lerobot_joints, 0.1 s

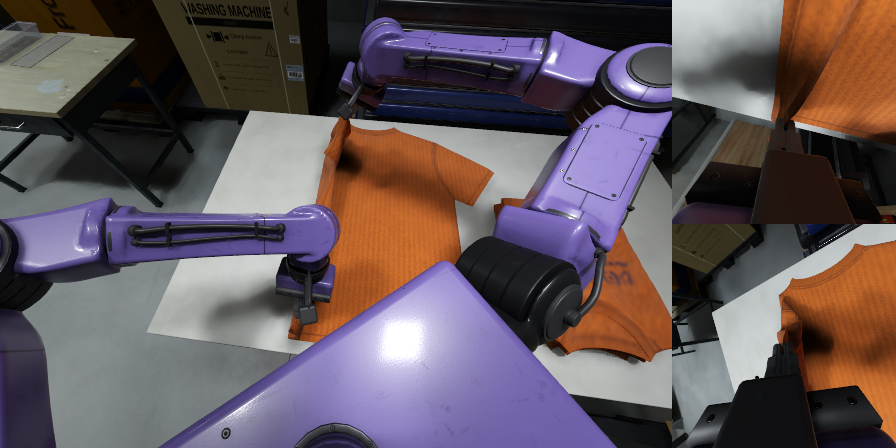R joints 142 67 39 109 -74 -70 108, 571 -359 181, 51 -3 -86, -66 -65 -37, 3. L joints 104 0 76 113 -31 -103 100, 225 -30 70, -22 32 -92, -63 -77 -11, 3. Torso joints 684. Base. Head -32 60. Camera 106 -36 583, 43 -26 -87, -52 -85 0
{"right_j1.pos": 142.3, "right_j2.pos": 66.9, "right_j3.pos": 39.2, "right_j4.pos": 108.7, "right_j5.pos": -74.1, "right_j6.pos": -69.9, "right_j7.pos": 108.0, "right_grip.pos": 3, "left_j1.pos": 103.8, "left_j2.pos": -0.3, "left_j3.pos": 76.0, "left_j4.pos": 112.6, "left_j5.pos": -31.3, "left_j6.pos": -103.3, "left_j7.pos": 100.2, "left_grip.pos": 3, "t1.pos": 684.5, "forward.pos": 0.0, "left.pos": 0.0, "turn_left.pos": 0.0, "pan.pos": -31.5, "tilt.pos": 60.1}

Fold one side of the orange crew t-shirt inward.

{"right_j1.pos": 144.6, "right_j2.pos": 77.7, "right_j3.pos": 35.6, "right_j4.pos": 110.8, "right_j5.pos": -74.5, "right_j6.pos": -71.2, "right_j7.pos": 109.4, "right_grip.pos": 3, "left_j1.pos": 103.2, "left_j2.pos": -3.9, "left_j3.pos": 75.0, "left_j4.pos": 110.1, "left_j5.pos": -30.7, "left_j6.pos": -102.8, "left_j7.pos": 101.2, "left_grip.pos": 0, "t1.pos": 684.5, "forward.pos": 0.2, "left.pos": 0.0, "turn_left.pos": 0.0, "pan.pos": -31.5, "tilt.pos": 60.1}
